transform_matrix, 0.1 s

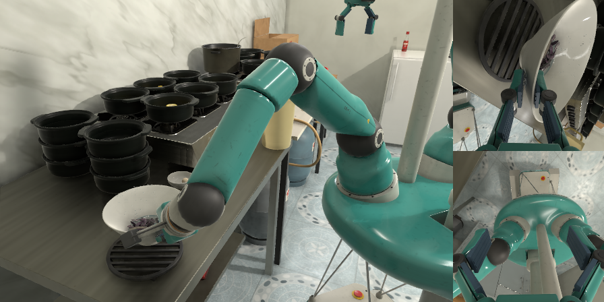R 299 56 463, 0 0 -100, 0 -100 0, 96. L 34 710 116, 70 20 -69, 67 15 72, 12. Camera -548 777 566, 85 -32 -42, -35 -94 0
right matrix: 1.000 0.001 -0.001 0.299 0.001 -1.000 0.000 0.056 -0.001 0.000 -1.000 0.463; gripper: 0.096
left matrix: -0.248 0.674 0.696 0.034 0.968 0.150 0.200 0.710 0.030 0.723 -0.690 0.116; gripper: 0.012

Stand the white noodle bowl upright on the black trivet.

right matrix: 1.000 0.001 0.000 0.299 0.001 -1.000 0.000 0.055 0.000 0.000 -1.000 0.463
left matrix: -0.257 0.665 0.702 0.030 0.966 0.152 0.209 0.714 0.032 0.732 -0.681 0.108; gripper: 0.000
